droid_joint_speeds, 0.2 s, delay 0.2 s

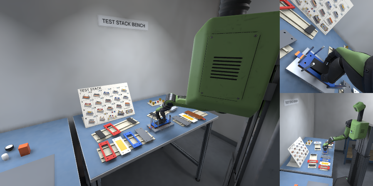R joints -21 32 116 -73 43, 347 -358 55, -13 -12 -98, 88 -48 -6, 32, tips 15 23 124, 24 70 125, 6 70 125, -10 43 56. Torso joints 829. Base. Camera 65 453 559, 48 -82 -32, -86 -51 1

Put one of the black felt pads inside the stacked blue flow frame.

[0.00, 0.00, 0.00, 0.00, 0.00, 0.62, 0.001, -0.011, 0.000, 0.000, 0.021, -0.001, 0.000, 0.020, 0.000, 0.000, 0.000, 0.000, 0.000, 0.000, 0.000, 0.00]
